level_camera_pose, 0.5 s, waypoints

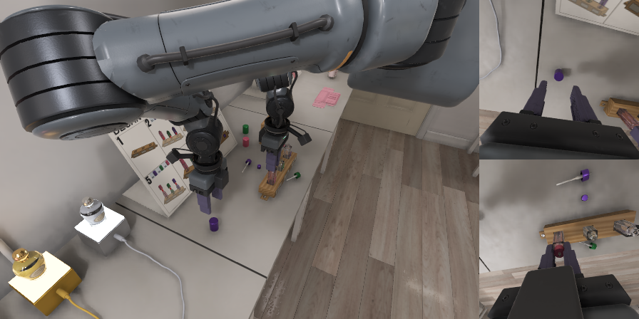R 104 534 622, 0 100 0, 47 0 88, 20. L -71 527 464, 0 100 0, 46 0 89, 46. Camera 1440, 0 64 77, 100 0 0
R526634405500600500547500588020 L482632366500600500546500589046

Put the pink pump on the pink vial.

R526635405500600500547500588015
